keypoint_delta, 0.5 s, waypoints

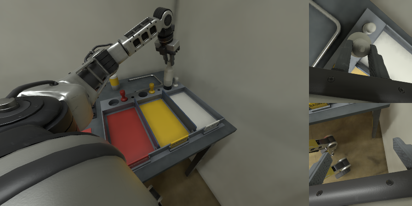R 354 186 53, -25 84 49, 89 0 45, 110. L 83 220 581, 24 92 29, 77 0 -64, 28. Base. Head 42 42. Camera 1240, 0 67 74, 100 0 0

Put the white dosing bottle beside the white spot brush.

R500500500 L499508497492500507508500494 B500500500
